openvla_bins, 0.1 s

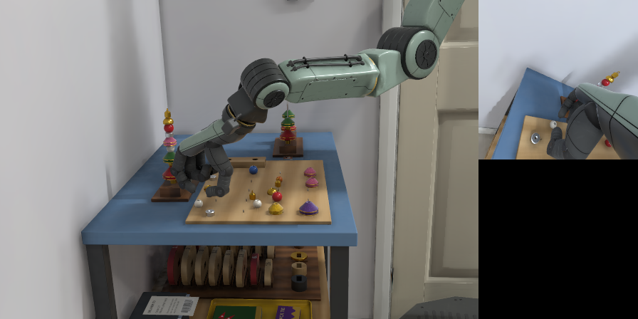R -73 70 1038, -1 95 32, -86 -17 48, 12, tips 22 34 128, 23 78 130, 8 53 89, -13 49 80. Base. Camera 1155, -4 -96 -29

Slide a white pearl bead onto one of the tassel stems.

128 128 128 129 128 128 27 128 128 128 128 128 128 128 128 128 128 128 128 128 128 128
